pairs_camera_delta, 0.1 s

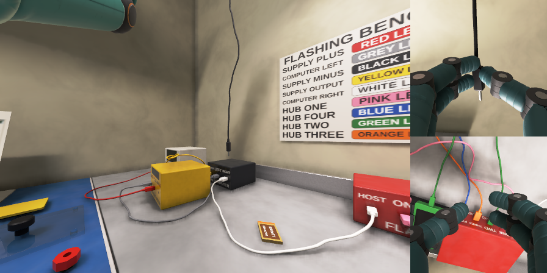R 361 -26 78, 0 100 0, -92 0 40, 21, tips 0 -19 146, 12 19 147, -12 19 147. L 55 -517 399, 73 21 65, -66 0 75, 1, tips 0 9 144, 12 -7 146, -12 -11 147. Base. Head 36 0. Camera 188, 0 -100 0

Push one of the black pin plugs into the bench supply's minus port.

R: grip=+1 thumb thumb_x=+0 thumb_y=+0 thumb_z=+0 index index_x=+0 index_y=+0 index_z=+0 middle middle_x=+0 middle_y=+0 middle_z=+0 | L: position x=-3 y=+1 z=-23 rotation rx=-0.7 ry=+1.5 rz=+0.4 grip=-1 thumb thumb_x=+0 thumb_y=-14 thumb_z=-7 index index_x=+0 index_y=+9 index_z=-5 middle middle_x=+0 middle_y=+14 middle_z=-7 | base forward=+0 left=+0 turn_left=+0.0 | head pan=-0.1 tilt=+0.0
